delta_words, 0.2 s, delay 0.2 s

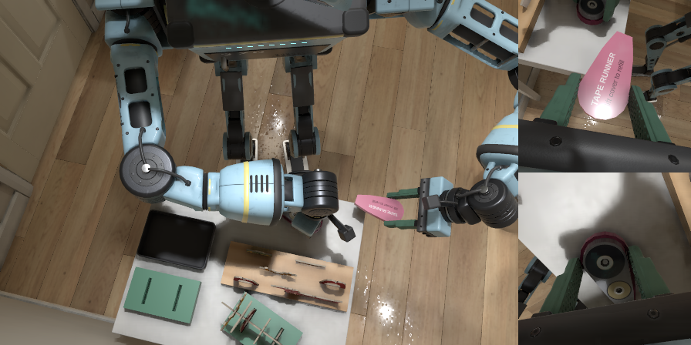R 80 1016 243, 0 100 0, -54 0 -84, 52. L 250 958 249, -69 71 13, 19 0 98, 52. Base. Camera 1819, -4 94 33, 100 4 0

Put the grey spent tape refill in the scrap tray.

R right 0 tipaway 0 close 14 L right 0 close 10
